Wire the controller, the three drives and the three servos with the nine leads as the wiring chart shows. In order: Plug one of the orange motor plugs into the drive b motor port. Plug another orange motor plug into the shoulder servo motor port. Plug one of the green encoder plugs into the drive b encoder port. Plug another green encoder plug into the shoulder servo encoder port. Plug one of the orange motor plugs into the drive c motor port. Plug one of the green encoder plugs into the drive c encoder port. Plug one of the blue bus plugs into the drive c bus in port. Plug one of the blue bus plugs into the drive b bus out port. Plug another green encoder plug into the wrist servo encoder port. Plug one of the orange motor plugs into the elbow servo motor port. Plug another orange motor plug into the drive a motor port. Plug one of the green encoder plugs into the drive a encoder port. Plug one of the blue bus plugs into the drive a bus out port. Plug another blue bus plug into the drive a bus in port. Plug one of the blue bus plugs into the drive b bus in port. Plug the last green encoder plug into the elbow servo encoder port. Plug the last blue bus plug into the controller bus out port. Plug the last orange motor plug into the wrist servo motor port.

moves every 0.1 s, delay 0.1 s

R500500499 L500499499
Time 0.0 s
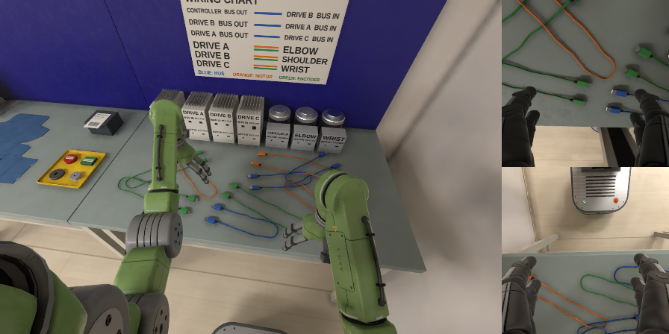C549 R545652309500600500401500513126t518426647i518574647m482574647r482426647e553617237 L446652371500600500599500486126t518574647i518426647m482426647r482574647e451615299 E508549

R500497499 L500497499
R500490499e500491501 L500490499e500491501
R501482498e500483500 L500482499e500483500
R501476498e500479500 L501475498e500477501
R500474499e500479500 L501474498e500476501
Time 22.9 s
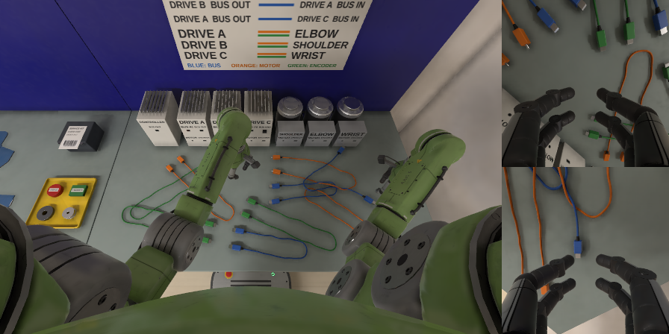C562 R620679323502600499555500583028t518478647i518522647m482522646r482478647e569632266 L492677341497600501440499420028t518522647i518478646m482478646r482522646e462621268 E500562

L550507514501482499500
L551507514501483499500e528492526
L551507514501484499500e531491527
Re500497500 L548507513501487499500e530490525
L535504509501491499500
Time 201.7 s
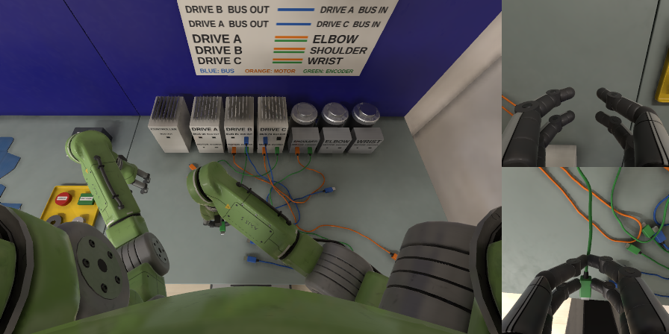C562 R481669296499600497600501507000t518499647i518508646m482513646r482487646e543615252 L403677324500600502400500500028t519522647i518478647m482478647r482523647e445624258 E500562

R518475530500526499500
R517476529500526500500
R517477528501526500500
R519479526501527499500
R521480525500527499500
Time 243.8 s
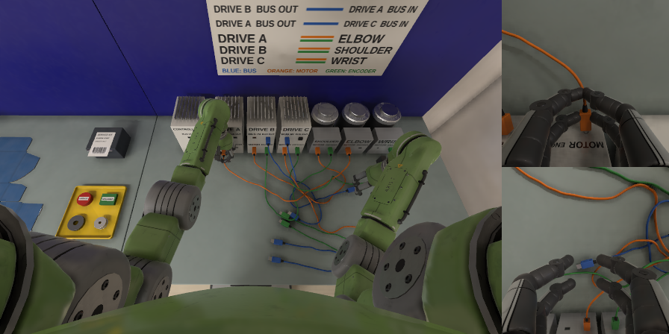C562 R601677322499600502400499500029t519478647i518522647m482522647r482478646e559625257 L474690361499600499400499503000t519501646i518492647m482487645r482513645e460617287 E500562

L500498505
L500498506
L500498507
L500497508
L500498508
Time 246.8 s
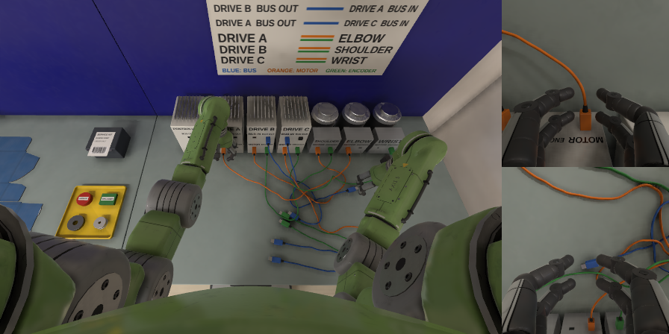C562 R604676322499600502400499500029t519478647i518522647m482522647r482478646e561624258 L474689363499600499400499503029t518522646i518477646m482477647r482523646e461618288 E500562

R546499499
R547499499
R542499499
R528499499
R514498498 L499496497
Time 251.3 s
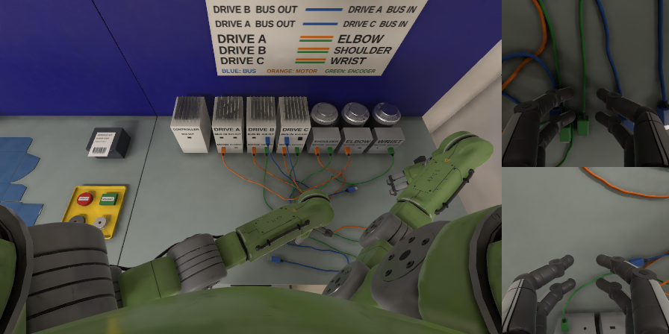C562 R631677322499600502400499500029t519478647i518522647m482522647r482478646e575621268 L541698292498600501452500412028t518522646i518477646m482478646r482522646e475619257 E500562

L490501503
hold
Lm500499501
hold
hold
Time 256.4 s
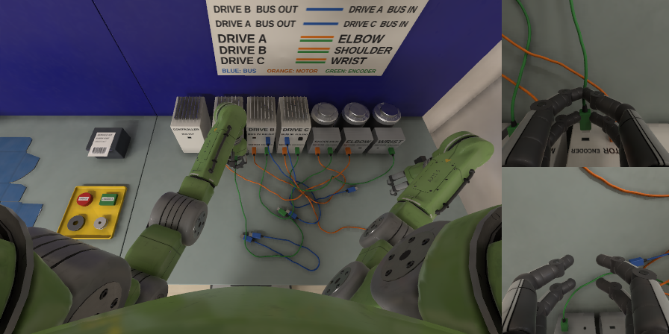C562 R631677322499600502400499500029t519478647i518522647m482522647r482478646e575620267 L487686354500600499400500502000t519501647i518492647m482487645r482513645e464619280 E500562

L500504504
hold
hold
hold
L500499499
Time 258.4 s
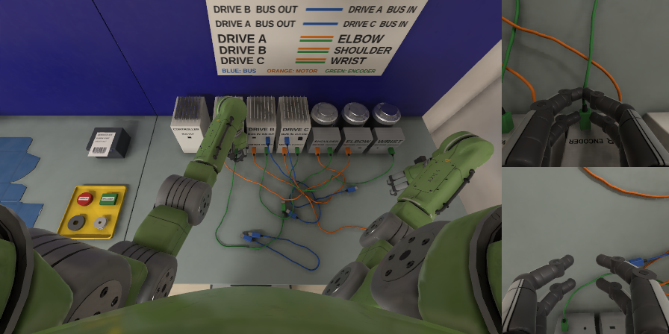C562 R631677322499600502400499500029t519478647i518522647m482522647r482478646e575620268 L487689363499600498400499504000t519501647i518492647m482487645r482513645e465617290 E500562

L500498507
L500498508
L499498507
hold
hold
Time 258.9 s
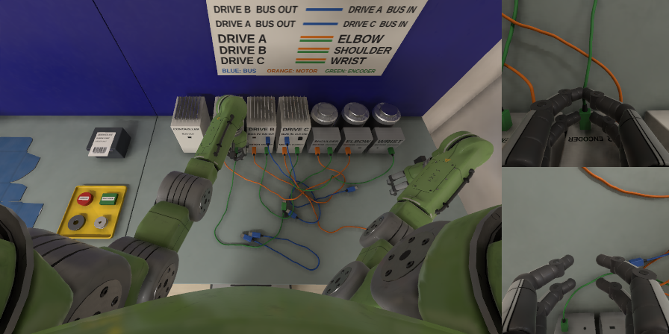C562 R631677323499600502400499500029t519478647i518522647m482522647r482478646e575620269 L487689364499600498400499504000t519501647i518492647m482487645r482513645e466616293 E500562

L500498502
L500498499
L500498498
hold
hold
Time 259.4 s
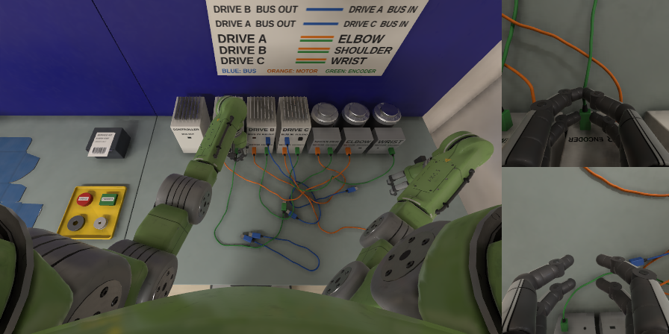C562 R631677322499600502400499500029t519478647i518522647m482522647r482478646e575620267 L487689363499600498400499504000t519501647i518492647m482487645r482513645e466617290 E500562

hold
Lt500472480i500541469m500538475r500463477
Lt500490492i500522486m500522489r500479490
Lt500513499i500496497m500500499r500501500
L499498499t500520500i500486499m500491501r500509501
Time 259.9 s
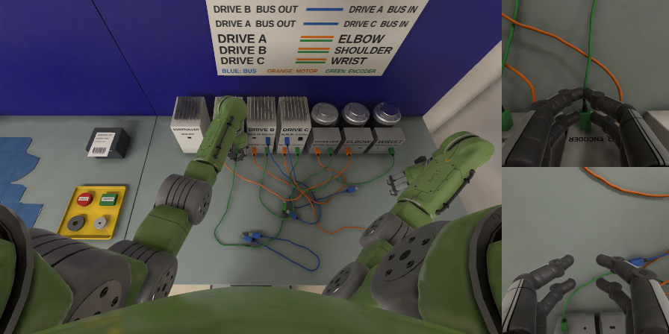C562 R631677322499600502400499500029t519478647i518522647m482522647r482478646e575620267 L487689363499600498400499504000t519503646i518493647m482487646r482514645e466617290 E500562

Lt500521501i500482501m500490501r500509502
Lt500513501i500486502m500490501r500509501
Lt500504500i500494501m500496501r500504501
Lt500499500i500499500m500499500r500501500
R495499500500504499500 L499495496m500501500r500499500
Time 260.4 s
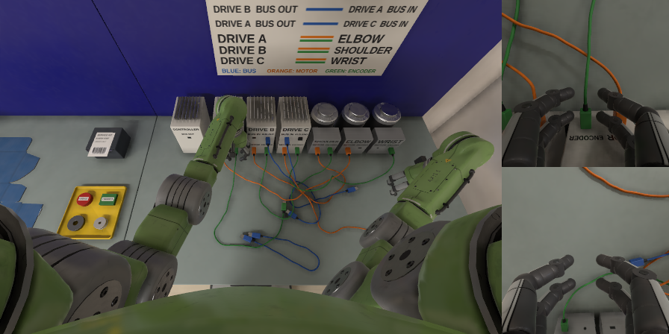C562 R631677322499600502400499500029t519478647i518522647m482522647r482478646e575620267 L487689363499600499400499504030t519523647i518477647m482477647r482524647e465617290 E500562

R487500503500511499500 L499486492
R480501504500518500500 L497479480r500499500
R477501505500524500500 L493476464
R478500505500527500500 L480479459
R478500504501528500500 L462487465500500500500
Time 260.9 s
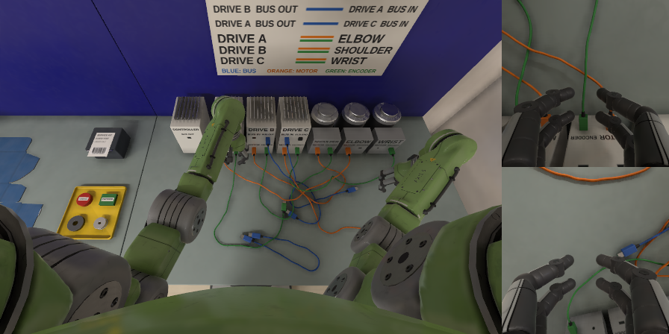C562 R622678324501600502405500531029t519478647i518522647m482522647r482478646e571623266 L485680352500600500400500504028t519522647i518478646m482477647r482523647e463617280 E500562

R479502504500528500500e494504498 L449494474500500500500e481508470
R481502505500529500500 L443498481500500500500
R481501506500529500500 L442499485500500500500
R480501506500529500500 L442500485
R479502505500529500500 L441499485501500501500
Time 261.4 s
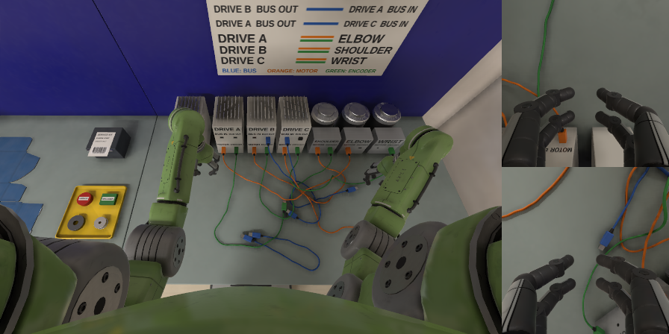C562 R612678328502600501434500575029t519478647i518522647m482522647r482478646e566626265 L457677341501600501400501504028t519522647i518478646m482477647r482523647e454620264 E500562

R478502505501528500500 L442499484
R479502505501524501500 L451499486
R482502504500517501500 L467499491
R489502502500510500500 L482500495
R495501501
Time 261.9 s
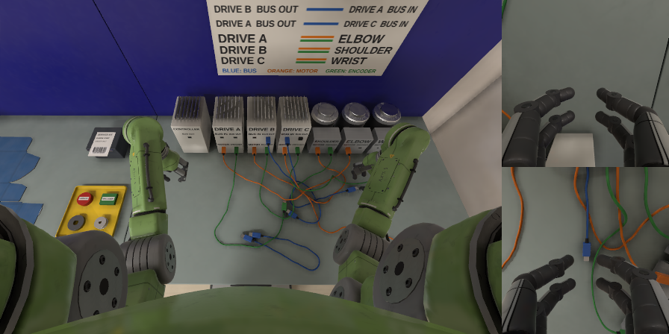C562 R602680331502600501471500596029t519478647i518522647m482522647r482478646e563629264 L434676335500600502400500504028t519522647i518478646m482477647r482523647e450621259 E500562

hold
hold
hold
hold
hold
hold
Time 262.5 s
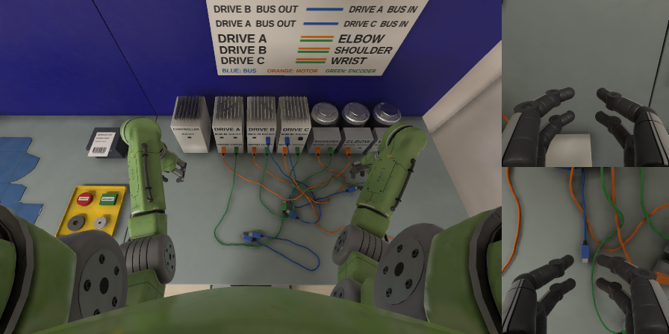C562 R601680331502600501473500596029t519478647i518522647m482522647r482478646e562630264 L432676334500600502400500504028t519522647i518478646m482477647r482523647e450622258 E500562

hold
R493508496
R486517494500501500500
R483525493
R485529494501501500500
R490528495
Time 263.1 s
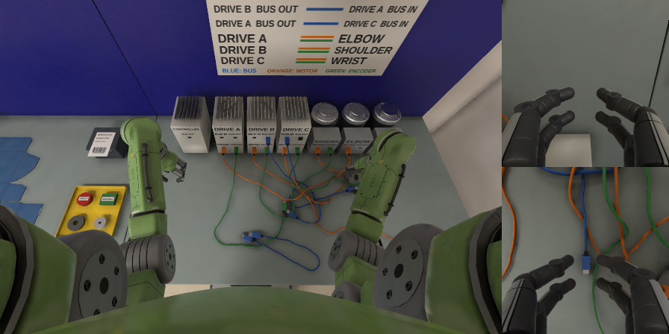C562 R596687329502600501474500597029t519478647i518522647m482522647r482478646e560632261 L432676334500600502400500504028t519522647i518478646m482477647r482523647e450622258 E500562

R496522498
R500515499
R501509499500500500500
R500504499
hold
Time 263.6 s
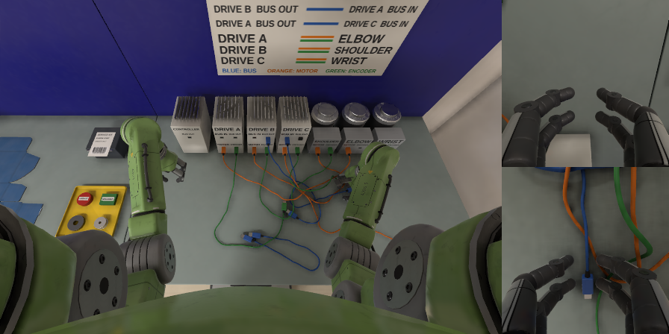C562 R594698328502600501475500597029t519478647i518522647m482522647r482478646e558636258 L432677334500600502400500504028t519522647i518478646m482477647r482523647e450622258 E500562

hold
hold
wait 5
R501499499
hold
hold
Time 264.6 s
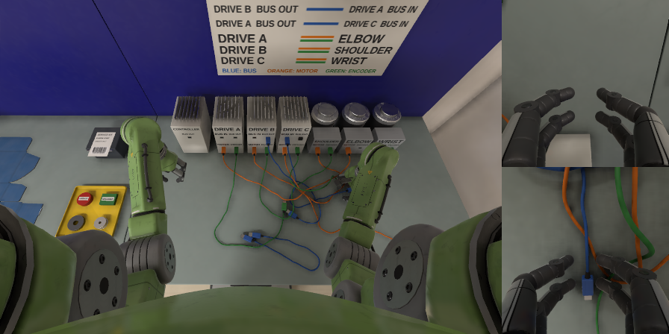C562 R594698328502600501475500597029t519478647i518522647m482522647r482478646e558636258 L433677334500600502400500504028t519522647i518478646m482477647r482523647e450622258 E500562

hold
Rt500505500i500495500m500495500r500505500
hold
Rt500505500i500495500m500495500
Rt500505500i500495500m500495500r500505500
Rt500505500i500495500m500495500r500505500
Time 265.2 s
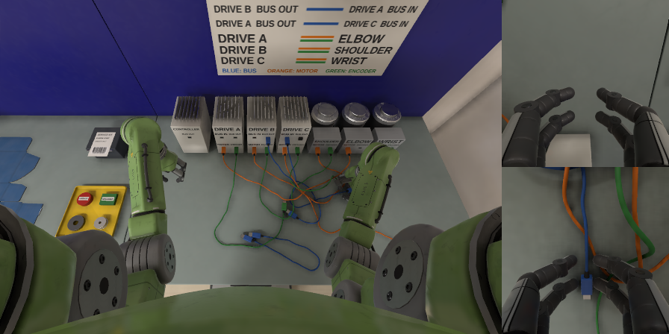C562 R594698328502600501475500597019t519483647i518518647m482518647r482482646e558636259 L433677334500600502400500504028t519522647i518478646m482477647r482523647e450622258 E500562

Rt500505500i500495500m500495500r500505500
Rt500505500i500495500m500499500r500501500
Rt500505500i500495500
Rt500505500i500495500m500500499r500500499
Rt500505500i500494500
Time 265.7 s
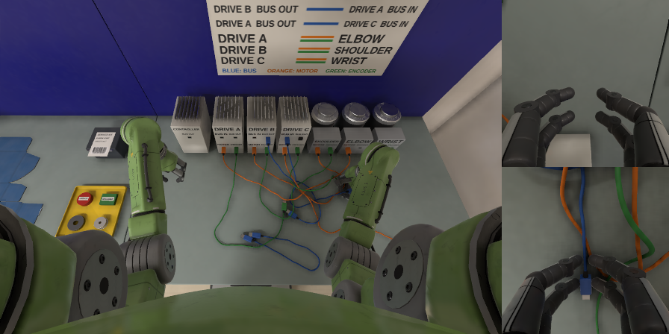C562 R594698328502600501475500597005t519491647i518511647m482516647r482484647e558636259 L433677334500600502400500504028t519522647i518478646m482477647r482523647e450622258 E500562

Rt500505500i500494500
Rt500505500i500494500
Rt500506499i500493499
Rt500507496i500489495m500492497r500508497
R500501499t500520489i500471483m500474488r500526488
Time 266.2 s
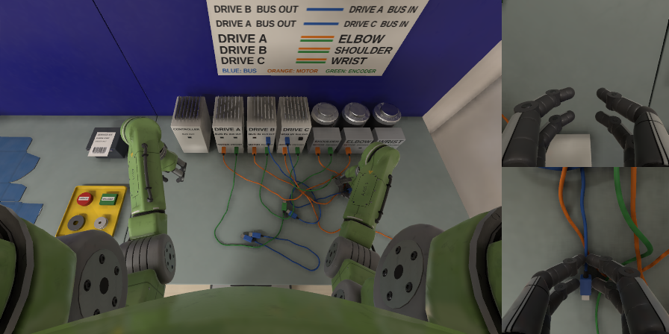C562 R594698328502600501475499597000t519494648i518509648m482516646r482484646e558636259 L433677334500600502400500504028t519522647i518478646m482477647r482523647e450622258 E500562

Rt500530479i500458468m500460475r500540475
Rt500533476i500455463m500457470r500543470
Rt500532477i500456465r500542471
Rt500530479i500458466m500458471
hold
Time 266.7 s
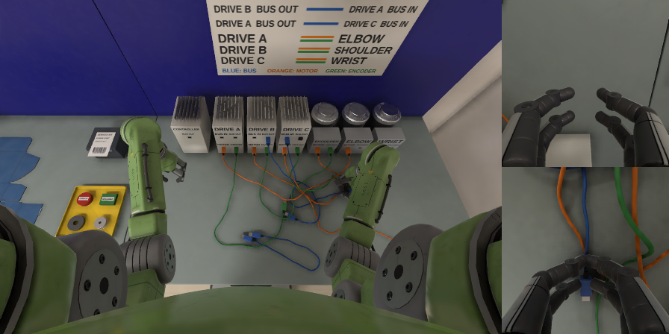C562 R594698328502600501475500597000t519498645i518505646m482513645r482487645e558636259 L433677334500600502400500504028t519522647i518478646m482477647r482523647e450622258 E500562

hold
R500490499
R498478499
R493463497500497500500
R486453494500493500500
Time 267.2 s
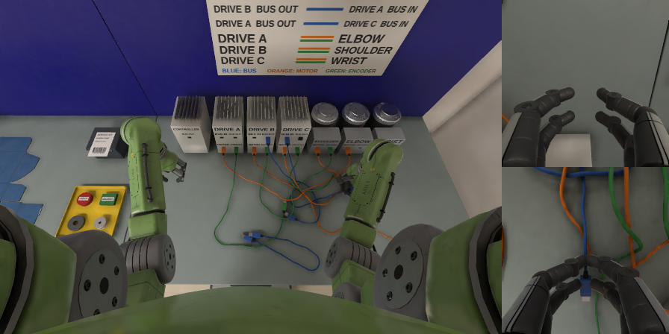C562 R594692328502600501474499597000t519497646i518506647m482513645r482487645e558635258 L432677334500600502400500504028t519522647i518478646m482477647r482523647e450621258 E500562

R476453494500488500500
R468460496499484500500
R463466499499481500500
R459470502499479501500
R458475503499479501500
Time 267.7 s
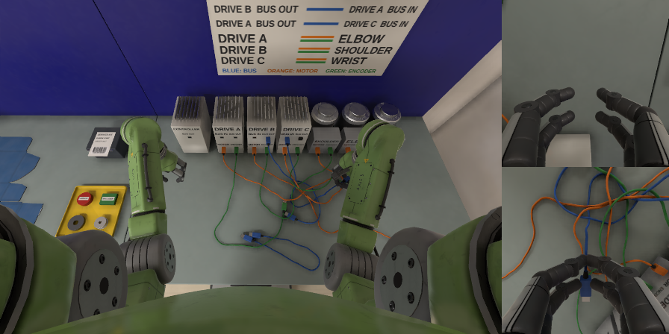C562 R578670327503600502449500586000t519497646i518506647m482513645r482487645e555628255 L433677334500600502400500504028t519522647i518478646m482477647r482523647e450622259 E500562

R458478504499478501500
R457482504500477501500
R456486505500477501500
R455490506500477501500
R455493507500477501500
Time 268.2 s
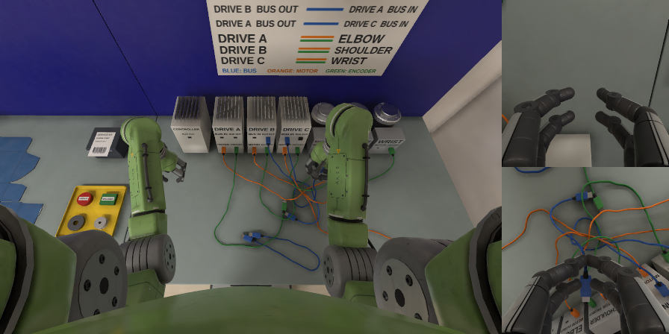C562 R557660329502600502421500561000t519497646i518506647m482513645r482487645e552622254 L433677334500600502400500504028t519522647i518478646m482477647r482523647e450622258 E500562

R454497508500478501500
R453500509500478501500
R452502510500479501500
R452502509500481501500e488496517
R452502509500483501500
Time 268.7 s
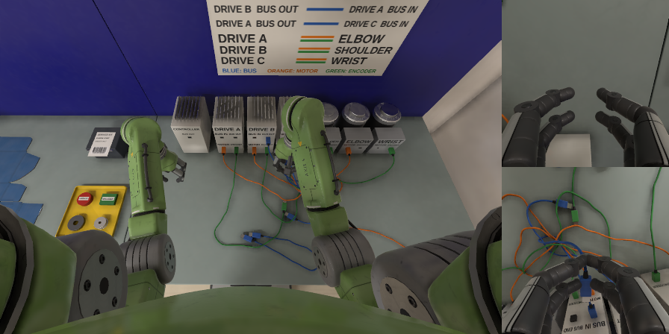C562 R529659334501600502402500520000t519497646i518506647m482513645r482487645e548620261 L433677334500600502400499504028t519522647i518478646m482477647r482523647e450622258 E500562

R454502509501485501500
R467501506501490501500
R481500503501495501500 L501499499
R492500501
hold
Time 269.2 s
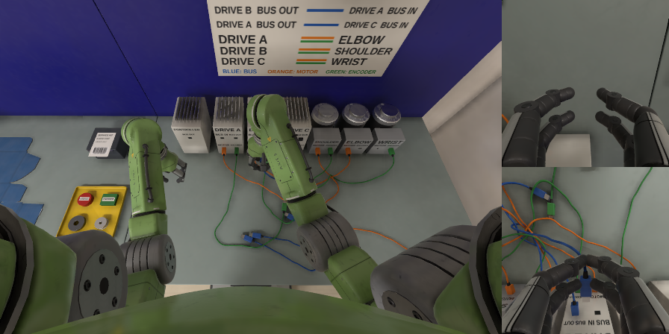C562 R511661338500600502400500501000t519497646i518506647m482513645r482487645e542620268 L433677334500600502400500504028t519522647i518478646m482477647r482523647e450622258 E500562

R501499499
hold
hold
hold
hold
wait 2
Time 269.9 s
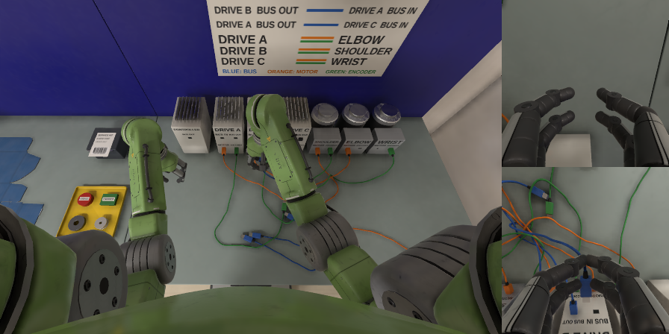C562 R511661338500600503400500501000t519497646i518506647m482513645r482487645e541620269 L433677334500600502400500504028t519522647i518478646m482477647r482523647e450622258 E500562

hold
hold
hold
hold
hold
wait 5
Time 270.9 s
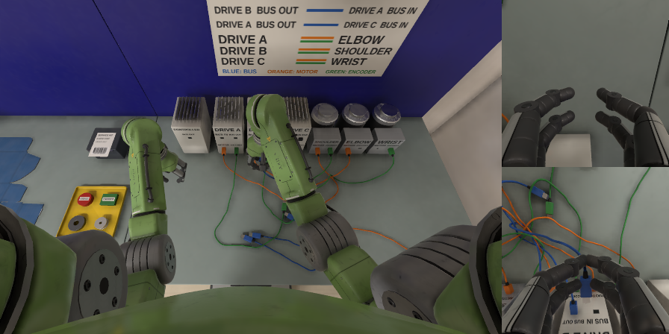C562 R511661338500600503400500501000t519497646i518506647m482513645r482487645e541620269 L433677334500600502400500504028t519522647i518478646m482477647r482523647e450622258 E500562

hold
hold
hold
hold
hold
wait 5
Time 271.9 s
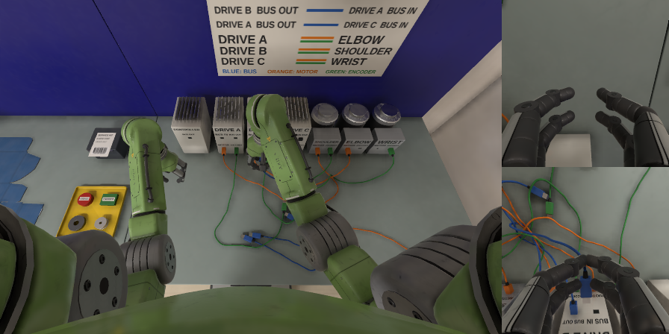C562 R511661338500600503400500501000t519497646i518506647m482513645r482487645e541620269 L433677334500600502400500504028t519522647i518478646m482477647r482523647e450622258 E500562

hold
hold
hold
hold
hold
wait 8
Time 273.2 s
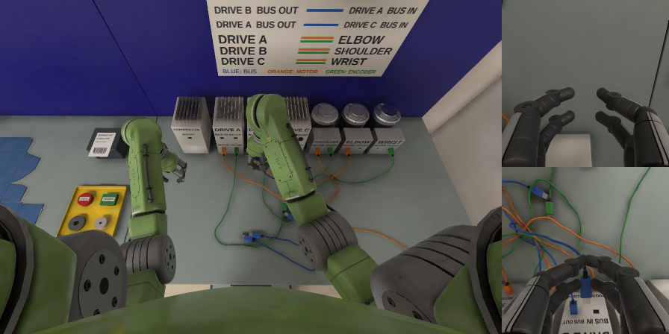C562 R511661338500600503400500501000t519497646i518506647m482513645r482487645e541620269 L433677334500600502400500504028t519522647i518478646m482477647r482523647e450622258 E500562

R485502500499500500500
R467505503498500500500
R453508508497499500500
R449511514497499500500
R462514527498500501500
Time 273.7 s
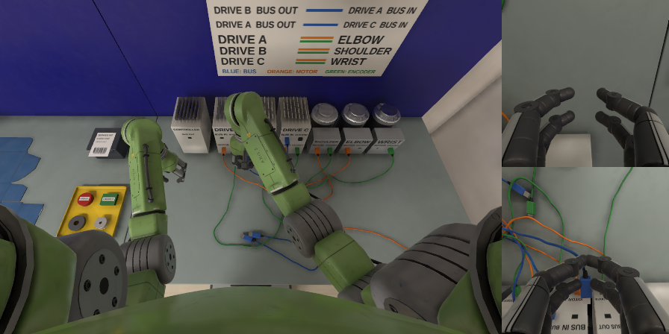C562 R498664340500600499400500500000t519497646i518506647m482513645r482487645e535620275 L433677334499600502400499504028t519522647i518478646m482477647r482523647e450622258 E500562

R479516536
R493513531
R500507519
R502502508
hold
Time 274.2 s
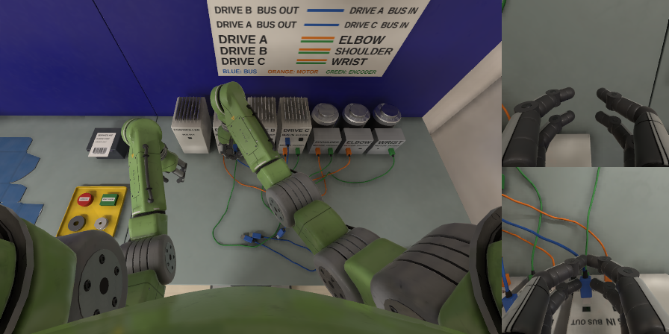C562 R488671354500600496400500500000t519497646i518506647m482513645r482487645e526617289 L433677334500600502400500504028t519522647i518478646m482477647r482523647e451622257 E500562

hold
hold
hold
R501500500
R502500500
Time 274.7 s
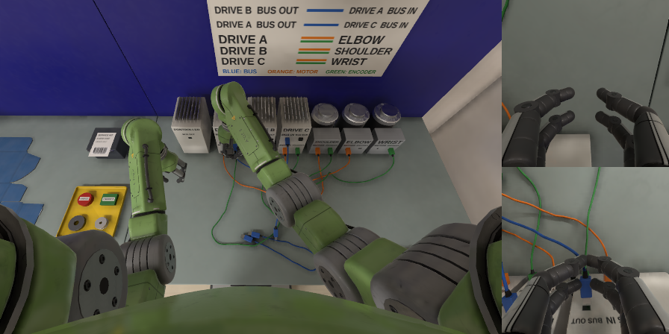C562 R487671355500600497400500500000t519497646i518506647m482513645r482487645e526617290 L433677334500600502400500504028t519522647i518478646m482477647r482523647e450622258 E500562

R502500500
hold
hold
hold
R501499500
R500500503
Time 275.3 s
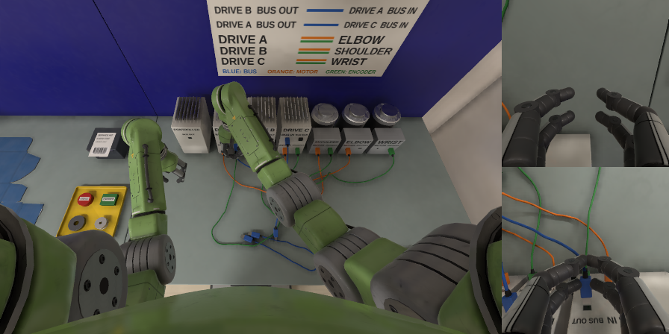C562 R488671355500600497400500500000t519497646i518506647m482513645r482487645e526617290 L433677334500600502400500504028t519522647i518478646m482477647r482523647e450622258 E500562

R500502506501501500500
R500502507
R501502507
R501502505
R501501504
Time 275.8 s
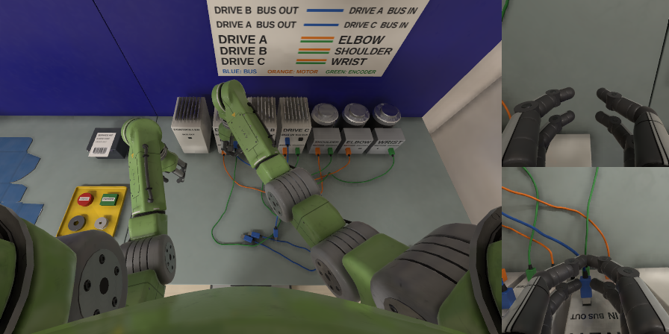C562 R487673359500600498400500501000t519497646i518506647m482513645r482487645e525616292 L433677334500600502400500504028t519522647i518478646m482477647r482523647e450622258 E500562

R501498503
R501495502
R501495503
R501496504
R501497504
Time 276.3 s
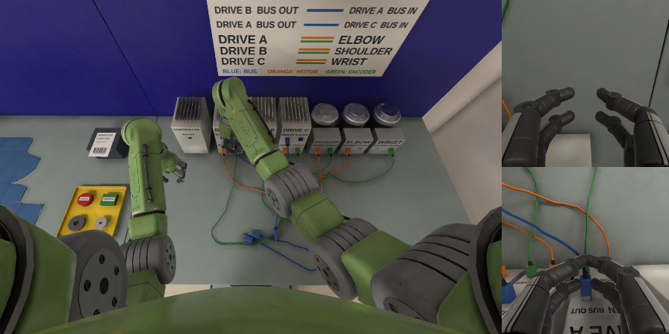C562 R488672361500600498400500501000t519497646i518506647m482513645r482487645e525615294 L433677334500600502400500504028t519522647i518478646m482477647r482523647e450622258 E500562

R500497505
R501497505
R501498505
R501498506t499530479
R501497507
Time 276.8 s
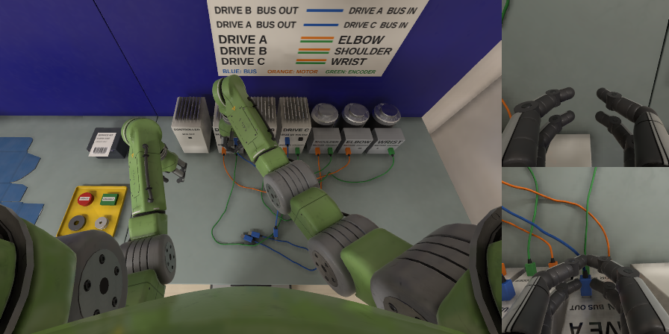C562 R487672363500600497400500501000t519497646i518506647m482513645r482487645e524614297 L433677334500600502400500504028t519522647i518478646m482477647r482523647e450622258 E500562

R501498508
R501498509
hold
hold
R502497501
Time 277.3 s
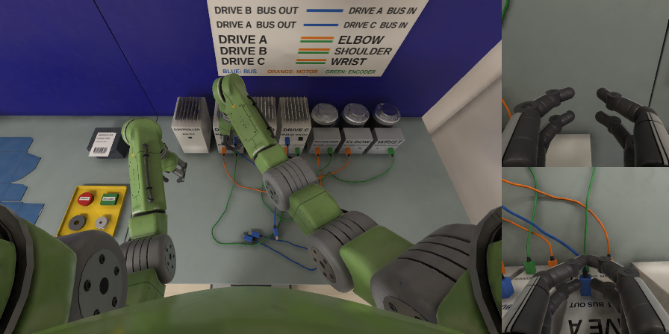C562 R487672364500600497400500501000t519497646i518506647m482513645r482487645e524613298 L433677335500600502400500504028t519522647i518478646m482477647r482523647e450622259 E500562

R502497498
R501497498
Rt500530479
hold
hold
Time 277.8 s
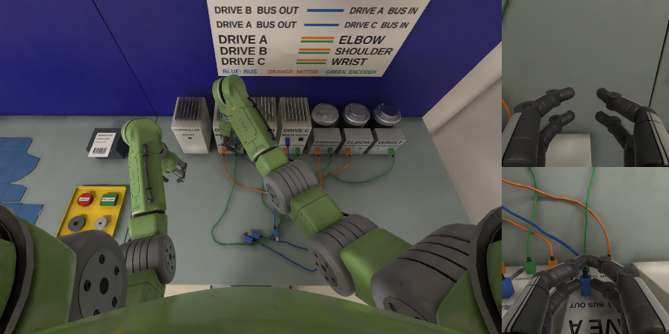C562 R487672363500600498400500501000t518497646i518506647m482513645r482487645e524614296 L433677334500600502400500504028t519522647i518478646m482477647r482523647e450622257 E500562

R501499498500500500500
hold
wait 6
Rt500529479i500458466m500459472r500541472
Rt500517488i500470479m500470483r500530483
Rt500496498i500496495m500492496r500508496
